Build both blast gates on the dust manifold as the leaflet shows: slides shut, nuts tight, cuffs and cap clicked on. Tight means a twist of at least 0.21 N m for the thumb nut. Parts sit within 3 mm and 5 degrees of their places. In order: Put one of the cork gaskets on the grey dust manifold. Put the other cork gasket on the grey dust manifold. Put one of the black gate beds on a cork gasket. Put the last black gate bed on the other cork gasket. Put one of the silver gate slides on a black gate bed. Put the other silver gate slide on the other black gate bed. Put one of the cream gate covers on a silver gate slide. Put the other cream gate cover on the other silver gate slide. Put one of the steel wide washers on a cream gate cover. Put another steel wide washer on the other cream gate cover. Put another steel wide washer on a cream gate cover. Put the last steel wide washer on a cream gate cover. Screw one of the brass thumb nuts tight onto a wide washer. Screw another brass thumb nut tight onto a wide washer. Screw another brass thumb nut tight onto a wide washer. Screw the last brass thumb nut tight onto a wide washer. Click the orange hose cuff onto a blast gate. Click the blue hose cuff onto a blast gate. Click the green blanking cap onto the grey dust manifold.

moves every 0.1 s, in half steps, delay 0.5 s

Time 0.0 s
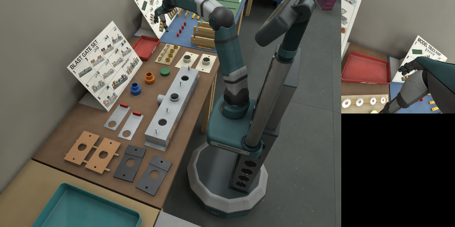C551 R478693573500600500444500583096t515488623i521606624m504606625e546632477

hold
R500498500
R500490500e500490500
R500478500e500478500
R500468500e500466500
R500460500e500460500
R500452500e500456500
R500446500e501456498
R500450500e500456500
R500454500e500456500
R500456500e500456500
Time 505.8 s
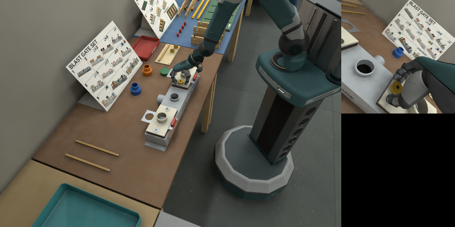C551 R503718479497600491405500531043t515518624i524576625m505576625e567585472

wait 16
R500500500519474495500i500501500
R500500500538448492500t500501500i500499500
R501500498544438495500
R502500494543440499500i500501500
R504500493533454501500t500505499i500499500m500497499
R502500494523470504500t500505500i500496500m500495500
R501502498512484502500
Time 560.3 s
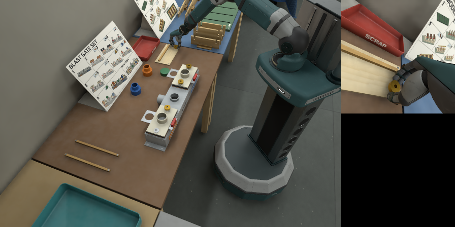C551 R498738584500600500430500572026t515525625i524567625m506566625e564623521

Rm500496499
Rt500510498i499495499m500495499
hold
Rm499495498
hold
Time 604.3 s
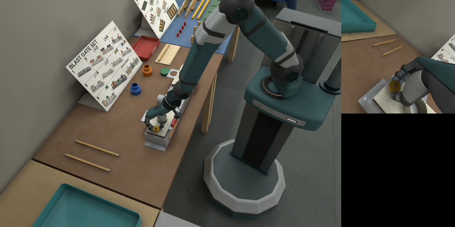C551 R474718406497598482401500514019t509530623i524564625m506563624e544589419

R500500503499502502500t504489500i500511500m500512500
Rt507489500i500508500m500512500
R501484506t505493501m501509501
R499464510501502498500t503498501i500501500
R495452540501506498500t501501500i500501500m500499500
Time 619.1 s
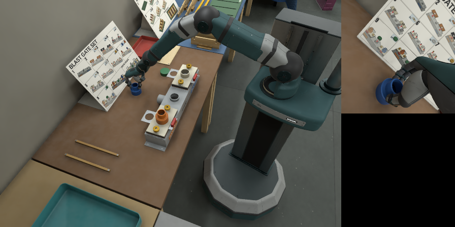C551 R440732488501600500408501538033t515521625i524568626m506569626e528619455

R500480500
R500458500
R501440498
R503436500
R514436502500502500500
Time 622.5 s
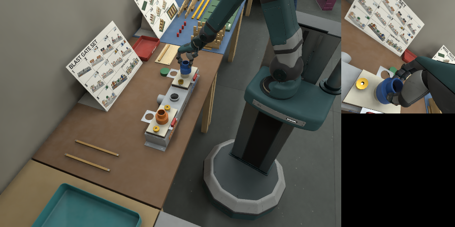C551 R510703495502600501422501563031t515523624i525567625m507569625e570576449

R500524500500500500500
R500514500
R501510498
hold
hold
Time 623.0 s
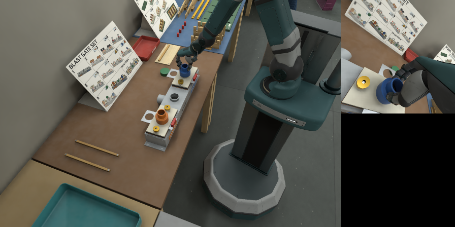C551 R509709495502600501422501562031t517523624i524568626m506569625e566580453

Rt500510498i499495499m500496499
R500506500t500499500i500499500m500499500
R500504500t500498500i500502500m500502500
R501502498t500497500i500505500m500504500
R501500498t500491500i500515500m500511500
R503498500t500489500i500518500m500512501
R502496501t499494500
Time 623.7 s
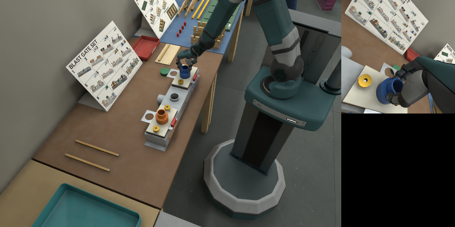C551 R509711496501600501422500562031t516521624i524567625m506568624e565580454

R500490500i500503500
R500474500i500498500
R497456503t500499500i500498500m500501500
R488444524500504500500t500499500
R472442547499506502500t500496500i500504500m500505500
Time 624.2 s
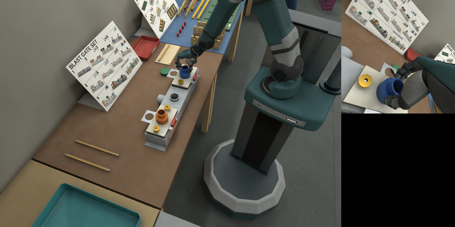C551 R509711496502600501422501562056t516511624i524583625m506580625e565580453

R441462571499506502500
R414488587t500495500i500505500m500505500
R402516593500502500500t500495500i500504500m500504500
R406536588t500495500i500504500m500505500
R429572566t500497500i500503500m500503500
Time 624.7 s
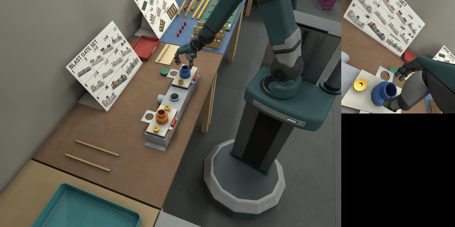C551 R508701499501600501423501563058t515510624i524583625m506583625e571576450

R454606542
R478620520
R494612508
R503588500
R503560497500502503500
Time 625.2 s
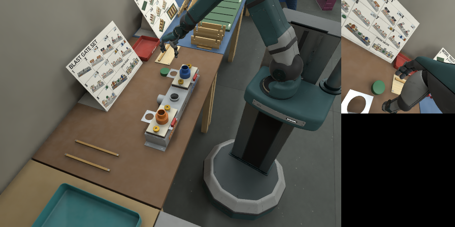C551 R486703521502600500424501565073t515503624i524591625m506591625e556591464

R501530498
hold
hold
hold
hold
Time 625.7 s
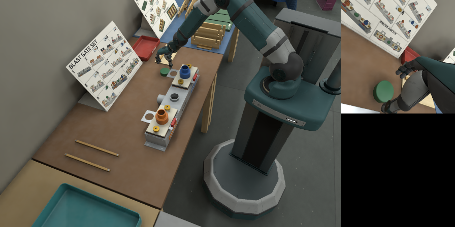C551 R482729525501600500424501565075t515502624i524592625m506591625e546608473

hold
R496510502
R495522503
R496530502
R496528502
R498526499
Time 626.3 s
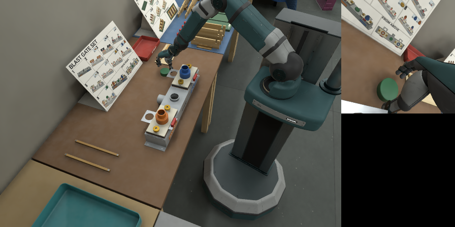C551 R482731524501600500425500566075t515502624i524592625m506591625e546608473

R500522500
hold
hold
R500500500
Rt500505500i500495500m500495500
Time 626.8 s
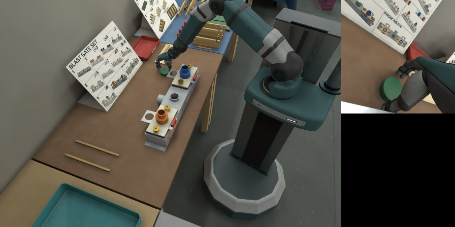C551 R481737525501600500425501566075t515502624i524592625m506591625e543614475

hold
Rt500505500i500495500m500495500
Rt500505500i500495500m500495500
Rt500505500i500495500m500495500
Rt500505500i500495500m500495500
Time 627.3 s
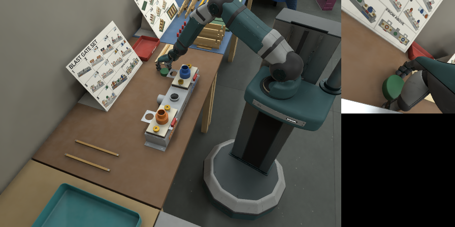C551 R481740525501600500425500566073t515503624i524590625m506590625e543615475

Rt500504500i500495500m500495500
Rt500504500i500495500m500495500
Rt500499500i500495500m501500500
Rt500503500i500499500m500499500
Rt500508500i500499500m500497499
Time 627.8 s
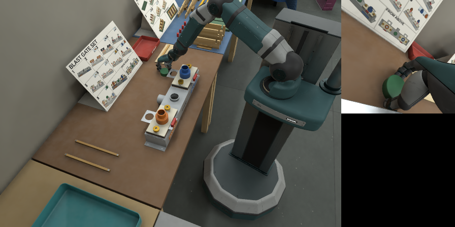C551 R481740525501600500425500566056t515511624i524582625m506582625e543615475

Rt501513499i499497500m500495499
Ri499496499
Ri499494499m500494499
Rt500511499m500493499
hold
hold
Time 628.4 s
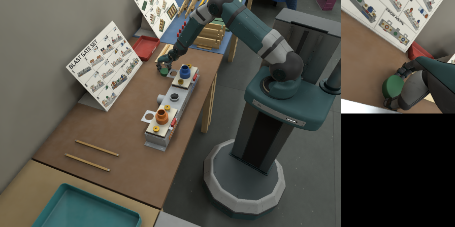C551 R481740525501600500425500566052t515512625i524579626m506580625e543615475

R500480500
R500460500
R500444500
R501436498
R501432498
R502434494500498500500
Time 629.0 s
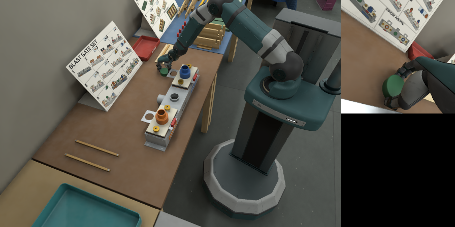C551 R481739525501600500425501566051t515513624i524579625m506580626e543614475

R504438483
R507444467500496500500
R514456436498492499500
R519468409500488497500
R524482387498484499500
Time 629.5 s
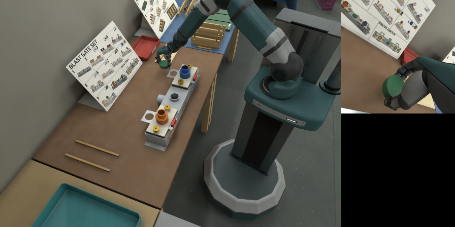C551 R481722525500600500425500566051t515513624i524579625m506580626e548603470

R526494376500482500500
R528500372500480500500
R527500371498480499500
R526502368498478499500
R526504368498476499500
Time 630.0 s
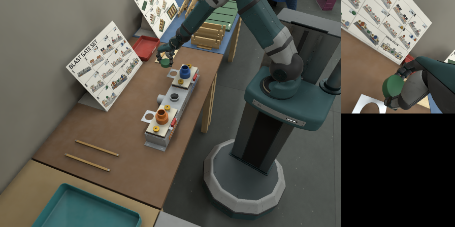C551 R485712506501600500419500559051t515513624i524579625m506580626e554590459

R525510380498478499500
R521516397498480499500
R511524428498486499500
R503526459498492499500
R501520480
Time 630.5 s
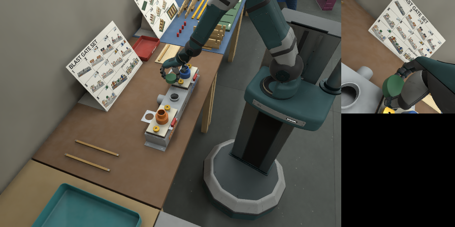C551 R493712473501600501410500543051t515513624i524579625m506580626e557582446

hold
hold
hold
hold
hold
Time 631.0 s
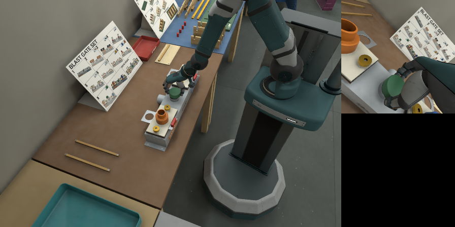C551 R496717458501600501405501533051t515513624i524579625m506580626e554582441

R498500499
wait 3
R497504500503496500500t500517498i500492499m500491498
R494512501506492499500t501522496i499489499m500489497
R494516501
R497516500502498501500t501523496i499489499m499488497
R500516500t501522496
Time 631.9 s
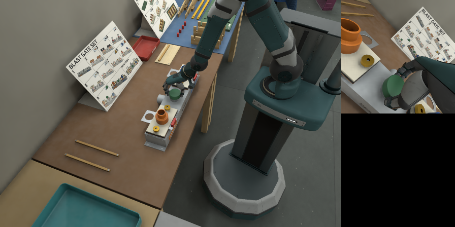C551 R495717457501600500405501533051t515513624i524579625m506580626e554582441

R500520500
R500522500
R500522500
hold
hold
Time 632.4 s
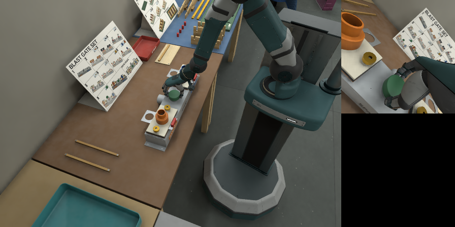C551 R495720458501600503404500529050t515514624i524578626m506579625e550585442

hold
Rt501512499i499495499m500495499
Rt500501500i500501500m500500501
R500506500t500498500i500502500m500502500
R501504498t500496500i500505500m500504500
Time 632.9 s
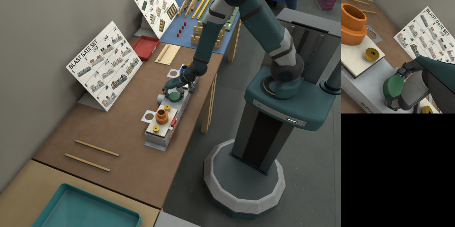C551 R494724458500600503404499529050t514513624i524577625m506578625e548587443

R501502498t501491500i500513500m500511500
R500500500t501488500i500517500m501514500
R500496500t501493500i500516499m501513499
R500492500t501498500i500507500m501509499
R503476500i500499500m500501500
R506454499t500497500i500500501m500501500
R514426496
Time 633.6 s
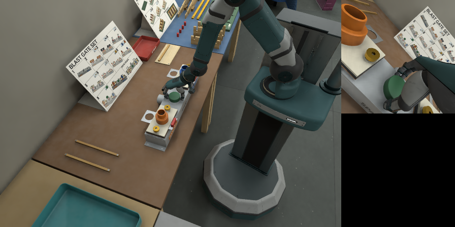C551 R494724458501600503404500529072t514503624i524590625m506589625e548587442

R524404494t500494500i500504500m500504500
R532394490t500492500i500506500m500507501
R537398490t500495500i500504500m500505501
R532420490t500494499i500505499m500506500
R524446494i500503499
